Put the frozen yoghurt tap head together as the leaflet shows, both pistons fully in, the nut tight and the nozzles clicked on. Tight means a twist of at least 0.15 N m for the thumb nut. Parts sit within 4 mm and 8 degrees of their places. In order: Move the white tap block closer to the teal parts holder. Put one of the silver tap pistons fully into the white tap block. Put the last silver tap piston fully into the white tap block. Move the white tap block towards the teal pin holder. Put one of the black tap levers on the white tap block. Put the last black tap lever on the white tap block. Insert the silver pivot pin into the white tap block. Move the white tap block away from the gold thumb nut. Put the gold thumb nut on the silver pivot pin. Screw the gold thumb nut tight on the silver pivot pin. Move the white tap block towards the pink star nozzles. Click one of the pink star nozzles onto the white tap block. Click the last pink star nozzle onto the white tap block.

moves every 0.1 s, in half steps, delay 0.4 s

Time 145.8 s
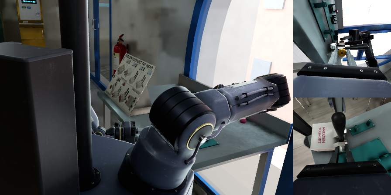C519 R543626492439579493490500599021e589551424 L514625489599500511502402478027e414560499

L499500498503500500500
hold
hold
L500500497514500501500
L502500499527500503500
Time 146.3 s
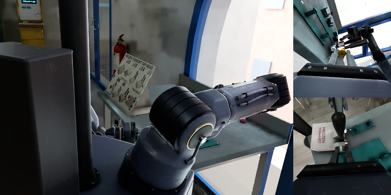C519 R543626492439579493490500599021e589551424 L513625489599500511504408462027e414560499

L502500499532500504500
L500498500535500504500
L502498499535500504500
L500498497530498504500
L500498497520498501500
L499498498508500501500
